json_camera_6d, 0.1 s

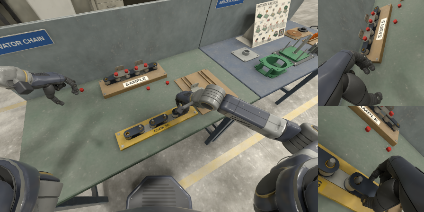R 111 14 642, 1 57 82, -46 -73 51, 20, tips 15 22 124, 15 69 125, 7 45 63, -10 43 56, -22 42 51. L -368 -38 510, 0 58 81, -43 73 -53, 49, tips 15 -15 124, 24 -79 126, 6 -79 126, -10 -40 66, -21 -39 60. Base. Head 0 54. Camera 1435, 0 -58 -81
{"right": {"position": [0.111, 0.014, 0.642], "rotation": [-0.889, 0.382, -0.254, -0.458, -0.726, 0.513], "gripper": 0.020, "thumb": [0.015, 0.022, 0.124], "index": [0.015, 0.069, 0.125], "middle": [0.007, 0.045, 0.063], "ring": [-0.010, 0.043, 0.056], "little": [-0.022, 0.042, 0.051]}, "left": {"position": [-0.368, -0.038, 0.510], "rotation": [0.902, 0.349, -0.254, -0.432, 0.733, -0.525], "gripper": 0.049, "thumb": [0.015, -0.015, 0.124], "index": [0.024, -0.079, 0.126], "middle": [0.006, -0.079, 0.126], "ring": [-0.010, -0.040, 0.066], "little": [-0.021, -0.039, 0.060]}, "base": [0.000, 0.000, 0.000], "head": [0.000, 0.948]}

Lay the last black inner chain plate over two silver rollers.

{"right": {"position": [0.112, 0.014, 0.640], "rotation": [-0.889, 0.381, -0.254, -0.458, -0.726, 0.513], "gripper": 0.005, "thumb": [0.016, 0.031, 0.123], "index": [0.016, 0.060, 0.123], "middle": [0.007, 0.045, 0.063], "ring": [-0.010, 0.042, 0.056], "little": [-0.021, 0.041, 0.051]}, "left": {"position": [-0.368, -0.038, 0.510], "rotation": [0.902, 0.349, -0.254, -0.432, 0.733, -0.526], "gripper": 0.049, "thumb": [0.015, -0.014, 0.124], "index": [0.024, -0.079, 0.126], "middle": [0.006, -0.079, 0.126], "ring": [-0.010, -0.041, 0.066], "little": [-0.021, -0.039, 0.059]}, "base": [0.000, 0.000, 0.000], "head": [0.000, 0.948]}
